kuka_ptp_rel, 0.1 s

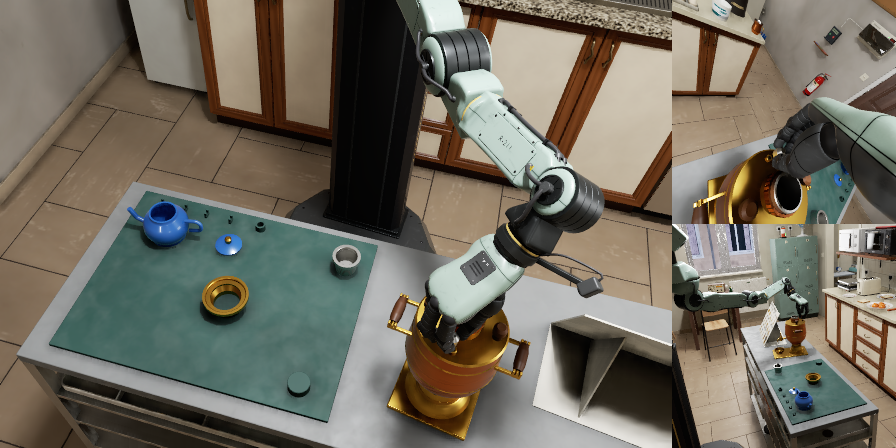R joints -35 71 31 -37 -96 77, 779 347 296, 0 0 -100, 67 -74 0, 9, tips 20 42 149, 31 71 151, 8 70 149, -13 51 68. Torso joints 691. Base. Camera 1274 299 1093, -61 -18 -77, -33 94 4

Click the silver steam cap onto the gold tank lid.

PTP_REL {A1 -0.15, A2 0.02, A3 -0.52, A4 -0.05, A5 0.39, A6 0.54}
GRIP(0.0)
